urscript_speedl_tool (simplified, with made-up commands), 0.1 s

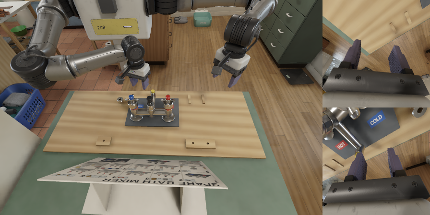R -120 494 536, 1 100 0, -91 1 42, 46. L 215 402 451, 0 100 0, -61 0 79, 60. Base. Camera 1485, -4 78 62, 100 5 0

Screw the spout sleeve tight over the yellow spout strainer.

right: speedl(in_tool([0.023, 0.071, 0.012, -0.04, -0.07, -0.64]), a=5)
right: rq_move(131)
left: speedl(in_tool([0.000, 0.000, 0.000, 0.00, 0.00, 0.00]), a=5)
left: rq_move(91)
set_base([0.000, 0.000, 0.00])
